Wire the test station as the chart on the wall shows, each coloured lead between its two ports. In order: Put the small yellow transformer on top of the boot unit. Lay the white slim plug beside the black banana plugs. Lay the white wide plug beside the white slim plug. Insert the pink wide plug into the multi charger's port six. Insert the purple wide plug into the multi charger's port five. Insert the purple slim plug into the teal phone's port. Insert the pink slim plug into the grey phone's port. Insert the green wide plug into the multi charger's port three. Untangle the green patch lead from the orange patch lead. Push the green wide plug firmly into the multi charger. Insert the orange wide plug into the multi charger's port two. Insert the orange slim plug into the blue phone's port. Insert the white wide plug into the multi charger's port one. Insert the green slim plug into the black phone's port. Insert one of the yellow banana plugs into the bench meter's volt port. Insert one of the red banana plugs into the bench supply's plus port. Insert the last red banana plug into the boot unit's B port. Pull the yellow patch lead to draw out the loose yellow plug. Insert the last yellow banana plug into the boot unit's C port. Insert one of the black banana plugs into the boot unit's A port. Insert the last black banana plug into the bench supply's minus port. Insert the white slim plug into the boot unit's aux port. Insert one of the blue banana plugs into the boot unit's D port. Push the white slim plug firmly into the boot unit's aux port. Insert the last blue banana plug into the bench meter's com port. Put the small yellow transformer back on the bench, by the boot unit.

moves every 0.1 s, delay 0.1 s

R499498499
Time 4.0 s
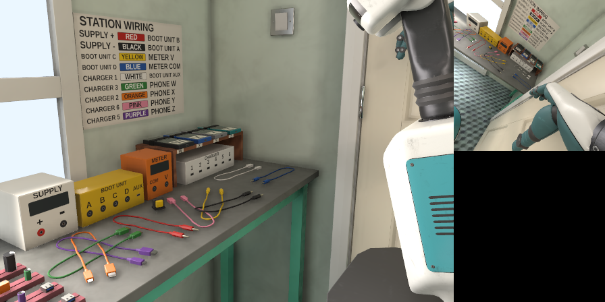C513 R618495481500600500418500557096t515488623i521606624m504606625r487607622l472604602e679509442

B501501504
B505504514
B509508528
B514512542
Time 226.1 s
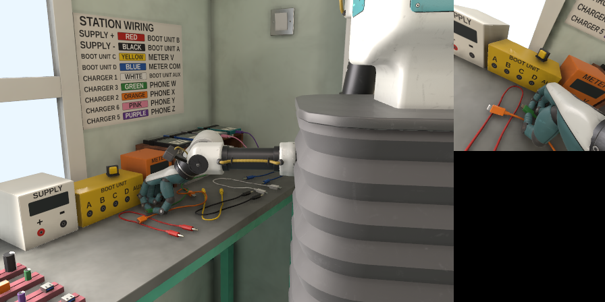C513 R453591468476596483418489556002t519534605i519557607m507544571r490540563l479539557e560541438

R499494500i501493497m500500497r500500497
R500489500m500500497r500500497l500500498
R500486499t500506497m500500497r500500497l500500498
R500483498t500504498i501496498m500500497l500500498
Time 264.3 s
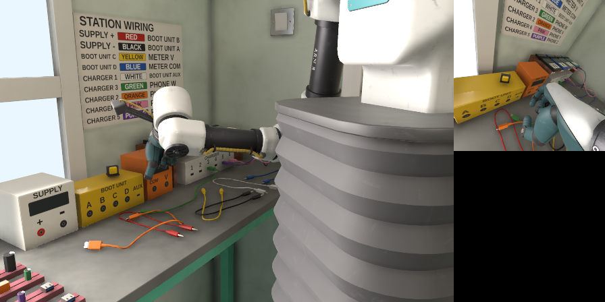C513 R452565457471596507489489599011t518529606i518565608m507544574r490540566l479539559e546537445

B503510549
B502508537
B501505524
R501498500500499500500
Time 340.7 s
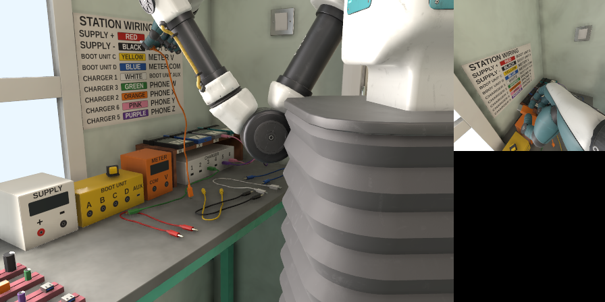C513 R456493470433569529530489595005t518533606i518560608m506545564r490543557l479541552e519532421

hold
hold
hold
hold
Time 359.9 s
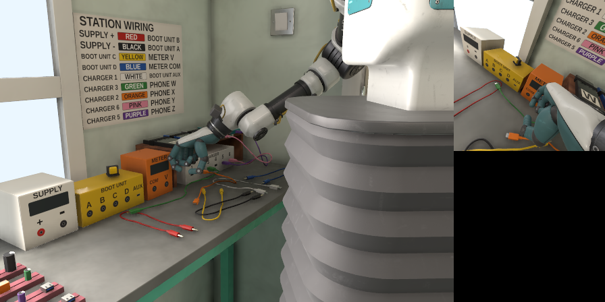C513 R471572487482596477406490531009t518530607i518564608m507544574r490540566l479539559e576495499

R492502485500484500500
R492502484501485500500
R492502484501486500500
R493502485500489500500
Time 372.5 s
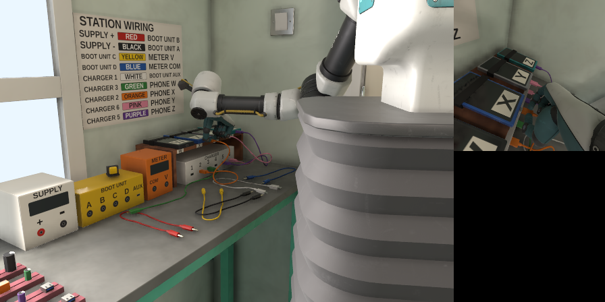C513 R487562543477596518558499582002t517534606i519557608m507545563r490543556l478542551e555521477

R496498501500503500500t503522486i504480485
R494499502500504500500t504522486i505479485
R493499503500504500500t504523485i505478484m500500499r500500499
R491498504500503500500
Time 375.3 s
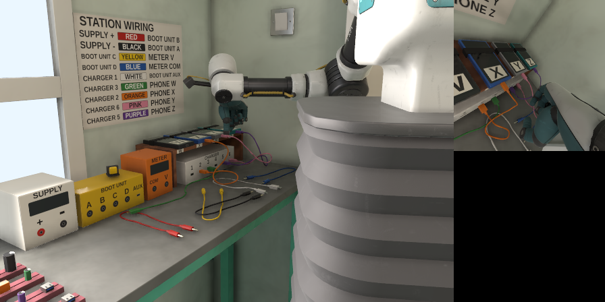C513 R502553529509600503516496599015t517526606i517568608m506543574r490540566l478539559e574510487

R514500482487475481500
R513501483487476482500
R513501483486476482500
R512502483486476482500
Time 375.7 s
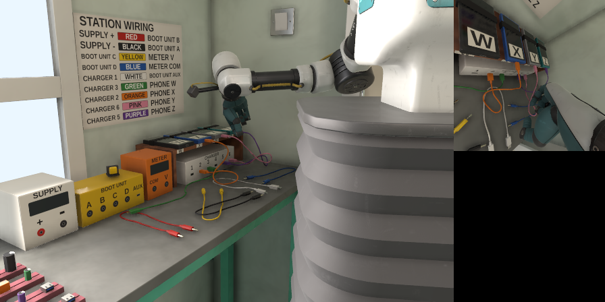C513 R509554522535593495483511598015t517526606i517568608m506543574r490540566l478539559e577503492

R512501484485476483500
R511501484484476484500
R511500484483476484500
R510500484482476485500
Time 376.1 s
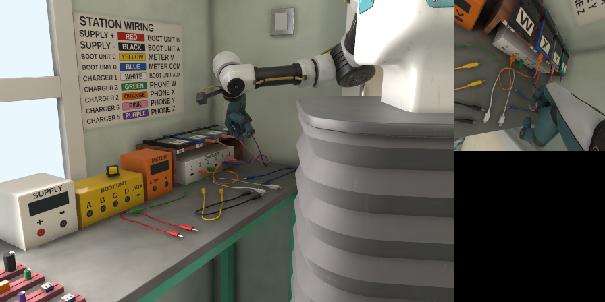C513 R515554516558581494459536584015t517526606i517568608m506543574r490540566l478539559e578500494

R510500485482476486500
R509500486481476488500
R509501486480476489500
R509501487479475490500
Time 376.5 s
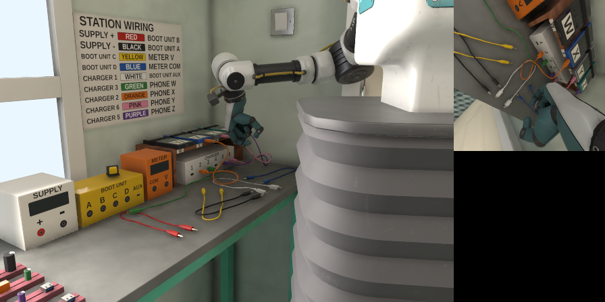C513 R520554511574567498445563556015t517526606i517568608m506543574r490540566l478539559e578498495

R507501488479476491500
R506501489479476492500
R505502489478476494500
R506502490477476496500
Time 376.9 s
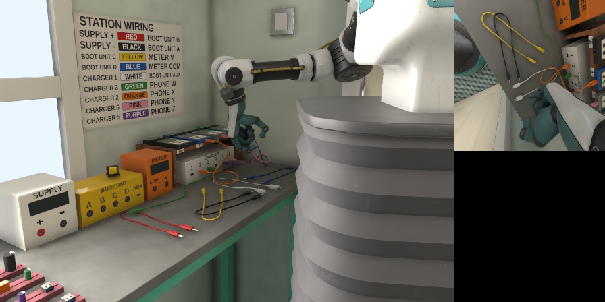C513 R523555507582557507443580516015t517526606i517568608m506543574r490540566l478539559e577498495

R504502491476477498500
R503503492476477499500
R500504493476477501500
R499505493476477503500
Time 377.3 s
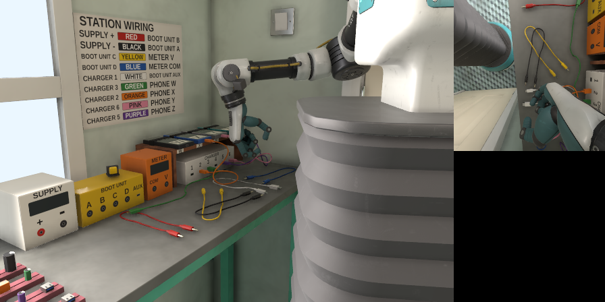C513 R525557504581556515448581473015t517526606i517568608m506543574r490540566l478539559e576497496

R497506494476479506500
R496507496476480508500
R494508497475481511500
R492509497475482513500
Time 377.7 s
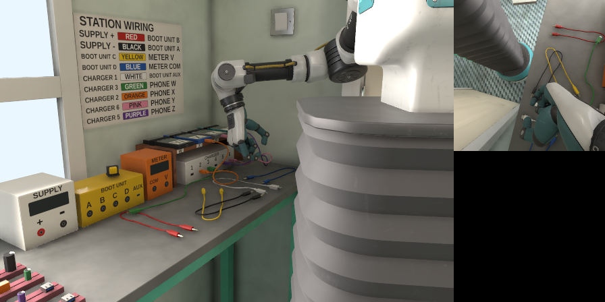C513 R524560502572567518458564435015t517526606i517568608m506543574r490540566l478539559e574498495

R489510498476484516500
R486512498476487519500
R483513499477490522500
R481515501479494524500
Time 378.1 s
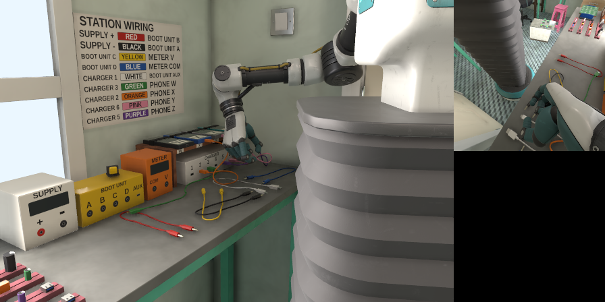C513 R520565501554584507466530411015t517526606i517568608m506543574r490540566l478539559e571500494

R479519504481499524500
R479523505484503521500
R483522504489506514500
R489518502494506507500
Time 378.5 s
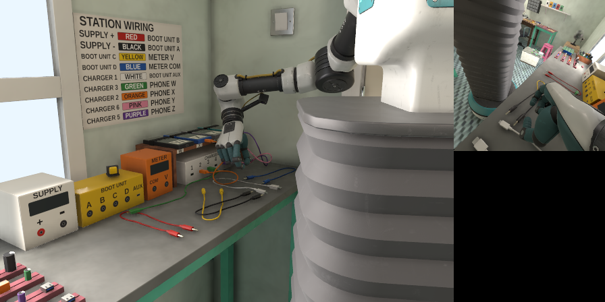C513 R511573501527595484465494406015t517526606i517568608m506543574r490540566l478539559e565505492

R495510501
R499503500500502501500
hold
R501498499501500500500
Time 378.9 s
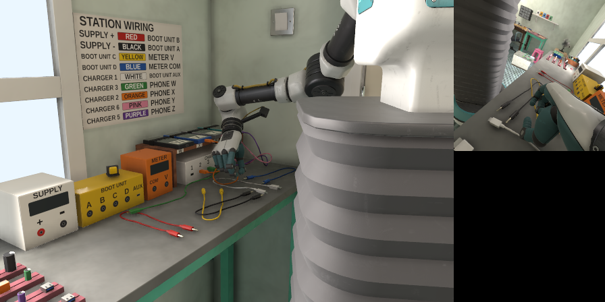C513 R507578502520595477461486409015t517526606i517568608m506543574r490540566l478539559e561508489

hold
hold
B501499495
B504497481
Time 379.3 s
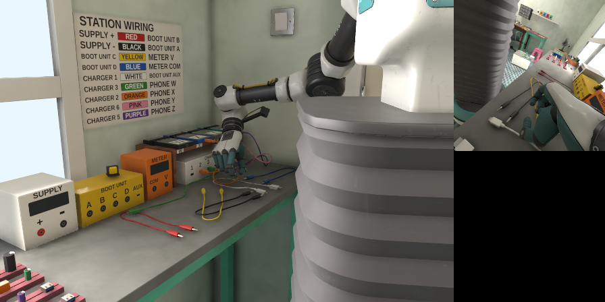C513 R507578502520595477461487409015t517526606i517568608m506543574r490540566l478539559e561508489

R501498499 B507494463
B510492449
B511491445
B510492451
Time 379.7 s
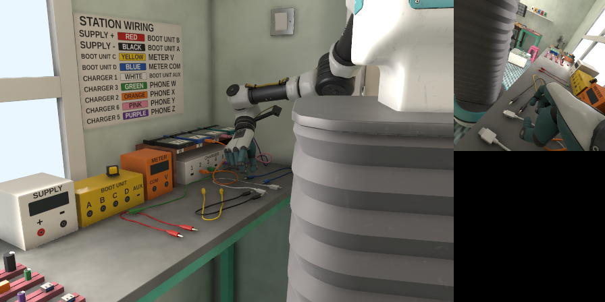C513 R517578509518595476452487413015t517526606i517568608m506543574r490540566l478539559e569508491

B506494466
hold
hold
hold
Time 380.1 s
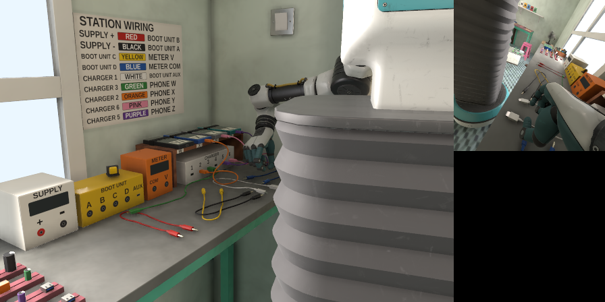C513 R529579517515595474443487419015t517526606i517568608m506543574r490540566l478539559e579508493

hold
hold
R500500499
R503508497
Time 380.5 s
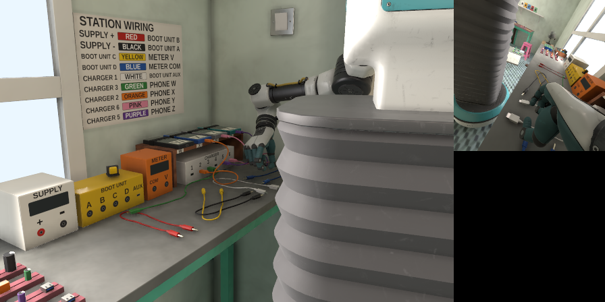C513 R529578516516595474444487418015t517526606i517568608m506543574r490540566l478539559e579508493

R507517495
R509523494
R508523494
R505520496
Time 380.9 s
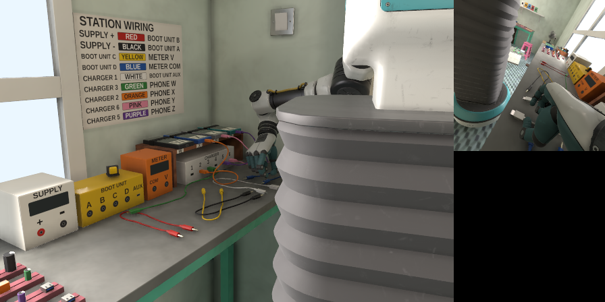C513 R531584515516595474444487418015t517526606i517568608m506543574r490540566l478539559e578511491

R501516498
R499510498
R499506498
Rt499499501
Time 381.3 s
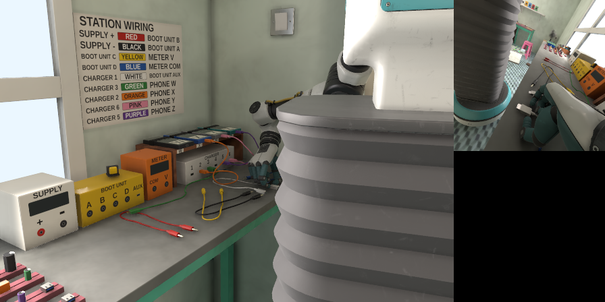C513 R532591515516595474444487418014t518527605i517568608m506543574r490540566l478539559e573513489

Rt499503502i501494500
hold
Rt499503502i501494499
Ri501494500
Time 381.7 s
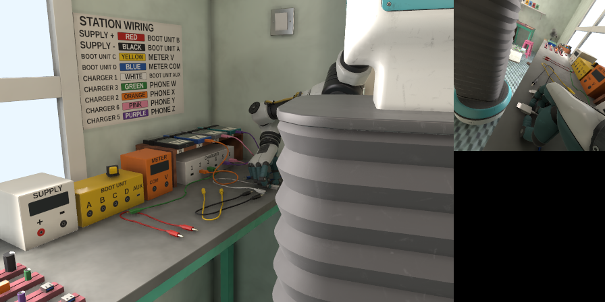C513 R532591515516596475444488418010t519529605i518564608m506543574r490540566l478539559e572514489

Ri500495500
Rt499502502i500495500
Rt499499502i500499499
R499500496t499501501i501496498m500500499r500500499
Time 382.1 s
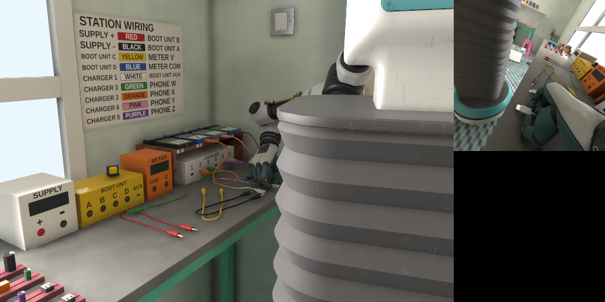C513 R532591515516596475444488418006t519531605i518559609m506543574r490540566l478539559e572514489

R499496496t499504499i501493496m500500497r500500497l501501498
R500491496t499506499i501492496l501501497
R500487497t499506498m500500497r500500497
R501483498t499504498i501493497m500500497r500500497l501501498
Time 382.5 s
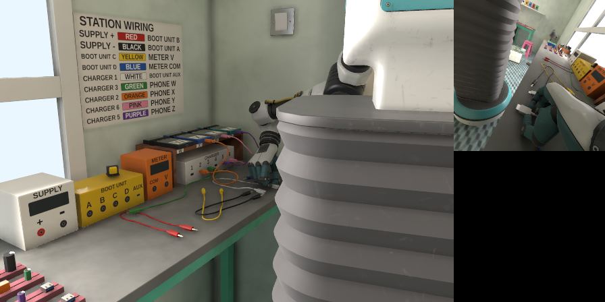C513 R532590514516595474444487418005t519532606i518559608m507543572r490540563l479539557e574513489

R501483498t499502499i501495498m500500497r500500497l500500498
R501488498m500500497r500500497l500500498
Ri501494497m500500497r500501498l500500498
Rt500502498m500500497l500501498
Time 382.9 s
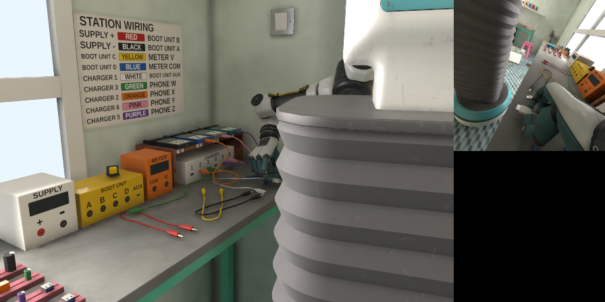C513 R532585514516595474444487418004t518532607i518559609m507544568r490540560l479540555e579511491

hold
Rm500501499r499501499
hold
hold
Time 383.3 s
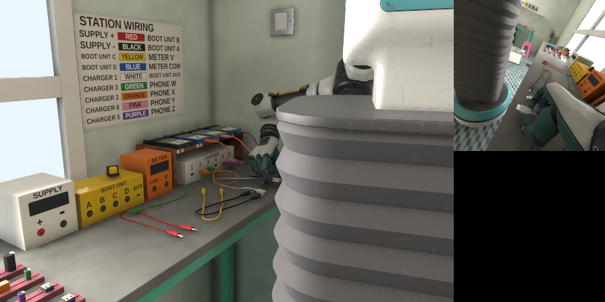C513 R532585514516595474444487418005t518532606i518559609m507544565r490541558l478541553e579511491

R500498498
hold
R501498498
hold
hold
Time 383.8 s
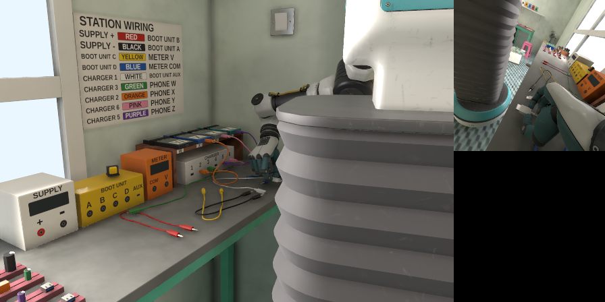C513 R532585514516595474444487418005t519532606i518559609m507544565r490542558l478541553e579510491

hold
R495492496500502500500
R488486493500505500500
R476483487500509499500
R465484482500512499500
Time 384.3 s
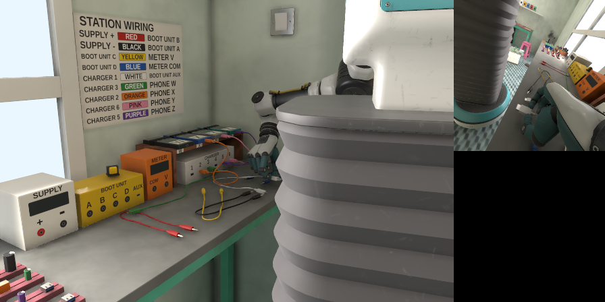C513 R530583513515595474441487420005t519532606i518559609m507544565r490542558l478541553e581509491

R456489479501517499500
R452493479501521500500
R455497482501525500500t499503497m500500499r500501499
R460497487501529500500t499504497i501493497l500501499
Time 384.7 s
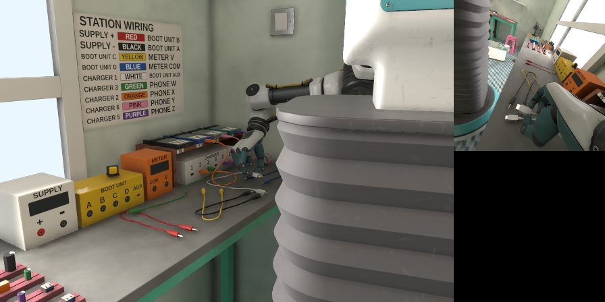C513 R515579506511595472426489434005t519532606i518559609m507544565r490542558l478541553e584510490

R468498493501532500500t499505496m500500498r500501498
R474498497501533500500t500506496i502491496
R481499500501532500500i502490495l500500499
R485499500501532500500t500507495
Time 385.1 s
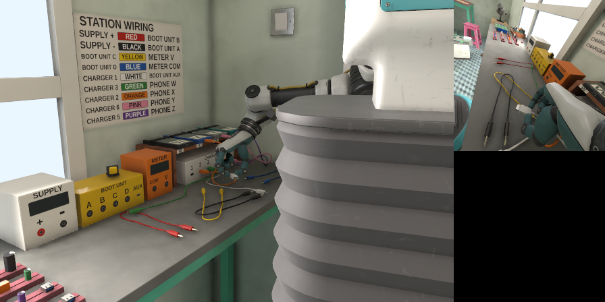C513 R501579502500596471406490468004t518533606i518559609m507545563r490543557l478542552e589511488

R489499500500530501500
R492499499500528501500
R495500499501525500500
R497500499501524500500
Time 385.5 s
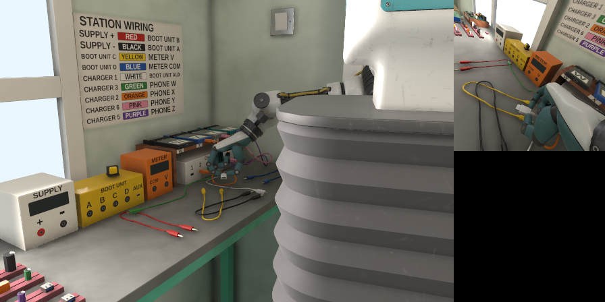C513 R496578502488595473401490507004t518533606i518559609m507545563r490543556l478542551e596512484

R498499500501524500500
R498499501500525500500
R498499501500526500500
R499500502500528500500
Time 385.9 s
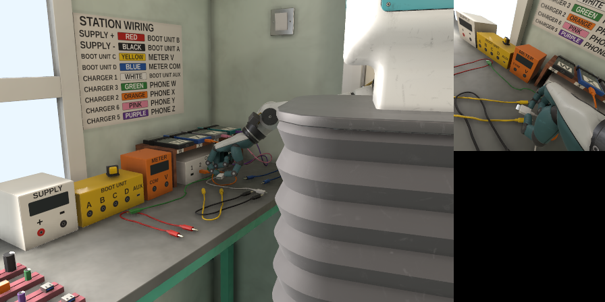C513 R495578503480596478408490538004t518533606i518559609m507545563r490543556l478542551e600518476

R499499503501530500500
R499499504501531500500
R500499505501532500500
R501499506500532500500
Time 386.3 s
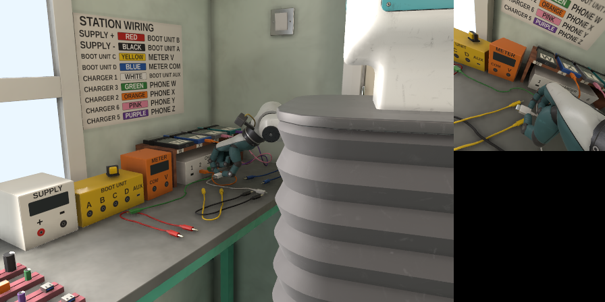C513 R495578504473596487430490570004t518533606i518559609m507545563r490543556l478542551e599527464

R500499507500533500500
R499499508500533499500
R497499509500533499500
R495499511500532499500
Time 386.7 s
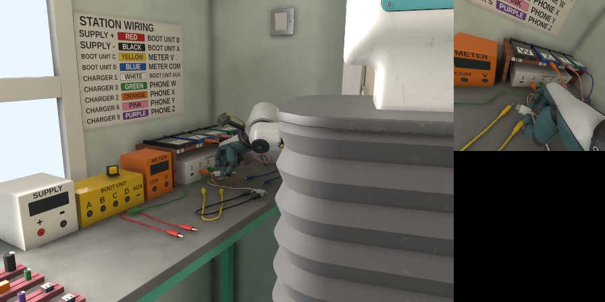C513 R495578508470595499465490593004t518533606i518559609m507545563r490543556l478542551e592535452

R494500512501530499500
R493501511501526499500
R493501509500520499500
R494500506500514499500t500506496i502491495m500501499
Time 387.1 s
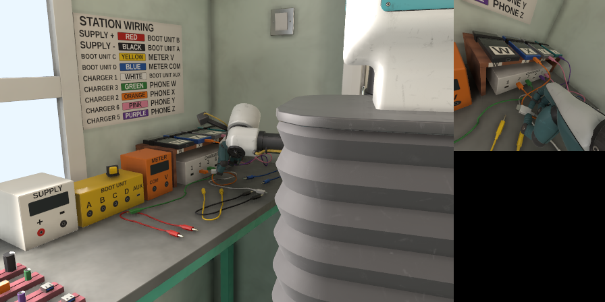C513 R493578513472595512504489599004t518533606i518559609m507545563r490543556l478542551e577539446

Rt500503497i501494497
R499499500t500502498m500500501
Rl501500501
R500498499500500500500r500500501
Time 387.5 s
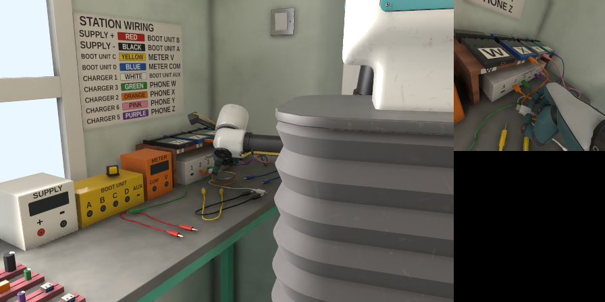C513 R491579514475596515517489598005t518533606i518559609m507545563r490543556l478542551e571540445

hold
R498498500500502500500
R495497502500504501500t499503497r500500499
R491496504499509501500l500500499
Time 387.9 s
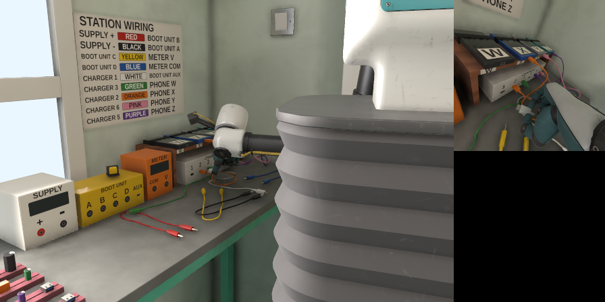C513 R491578515475596515518489598005t518533606i518559609m507545564r490543557l478542552e571540445

R487496506498515501500m500500499
R485496507498520502500
R484495507498522502500
R484497508498521502500
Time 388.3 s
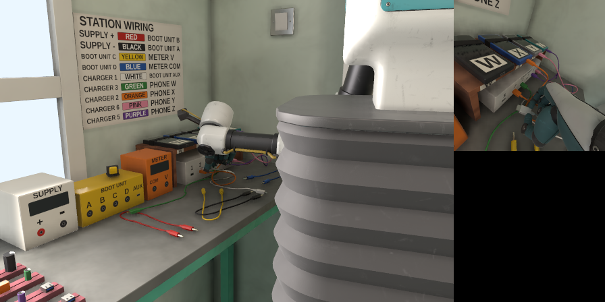C513 R486577517476595518538492592005t518533606i518560609m507545563r490542556l478542551e561539446

R484502510499518502500
R487509509499513501500
R492515505499507500500
R497516502
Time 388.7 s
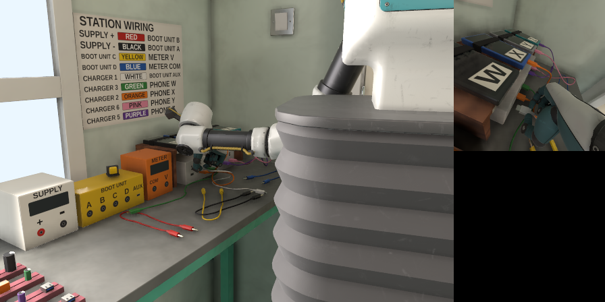C513 R481580521478595521557495582004t518533606i518560609m507545563r490542556l478542551e546535448

R500513500
R501506499
hold
hold
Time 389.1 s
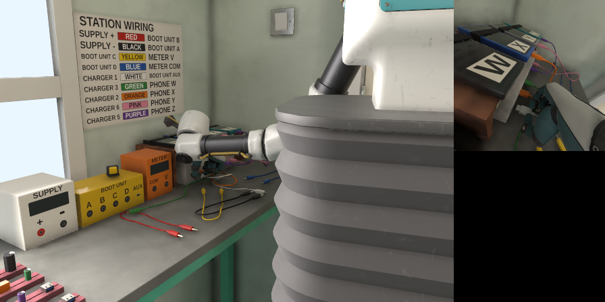C513 R480585521479595521558495581004t518533606i518560609m507545563r490542556l478542551e544534448

R500499499
hold
hold
R498498500501502501500
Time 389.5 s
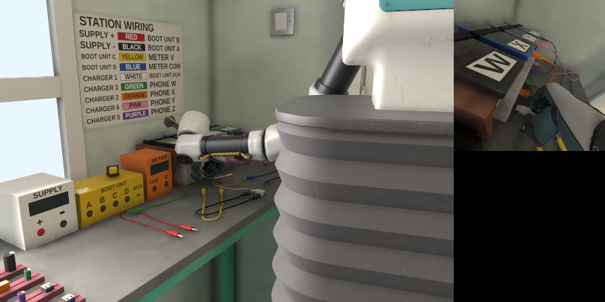C513 R480585521479595521558495581004t518533606i518560609m507545563r490542556l478542551e544534448

R497498502502504501500
R495498503
R496499502501503500500
R495499502500504500500
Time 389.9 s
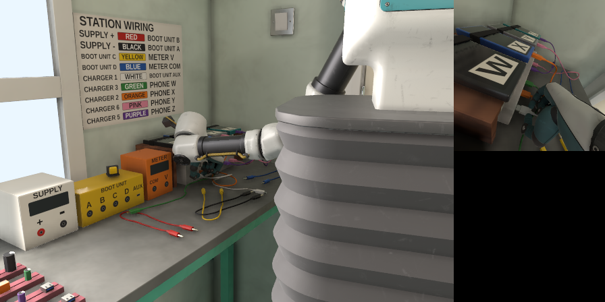C513 R479585523479595523561494579004t518533606i518560609m507545563r490542556l478542551e542534448

R495498501500506500500
R496498501t501503498i501493497r500501500
Rt502504497i502491496
Rt502505497i502490495
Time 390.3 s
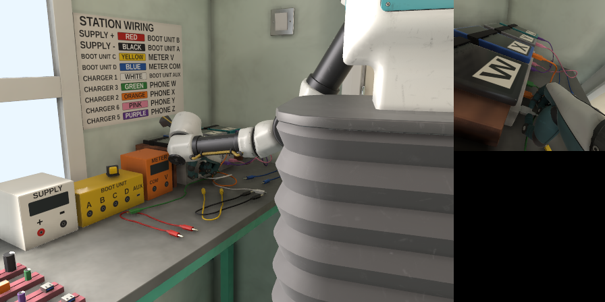C513 R478585523480595524566494575004t517533605i518560610m507545563r490543556l478542551e538532449

Rt502506496
Rt502507496i502488494
R497497501500501501500t502513492i503483490m500500501l500500501
R496497502500502501500t503519488i504477484
R495497503500503500500t503520487i504477484
R494497503500503500500t504521486i505475483m500500499l501500500
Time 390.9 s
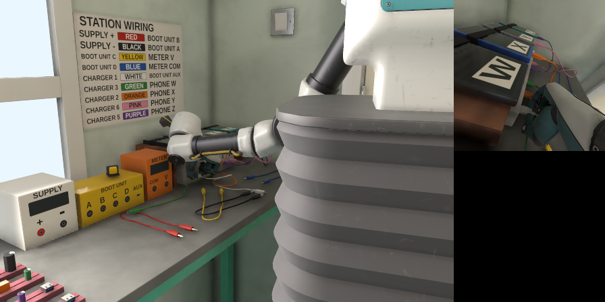C513 R478585523480595524567495574004t517534605i519560610m507545564r490543556l478542552e537531449

R494497503500503500500
hold
hold
hold
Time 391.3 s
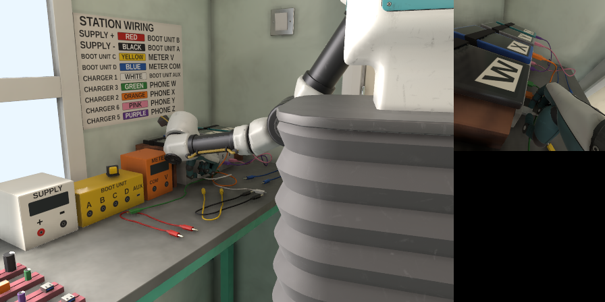C513 R477585523481595525569495572003t516534606i518560610m507545563r490543556l478542551e535530450

hold
hold
hold
hold
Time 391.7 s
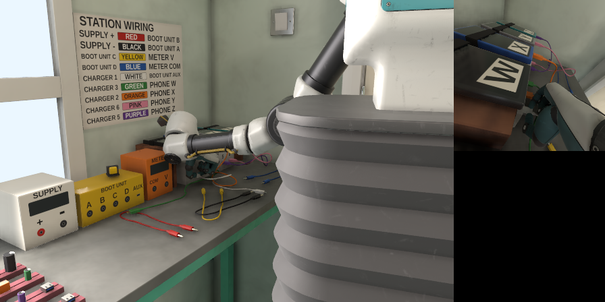C513 R477585523481595525569495572003t516535606i518559610m507545563r490543556l478542551e534530450

Rt505520488i505477484l500500499
R499498501t502510494i502487493
R500498501t500499500i500499500l500500501
R501498500t500497500i500502500l500500501
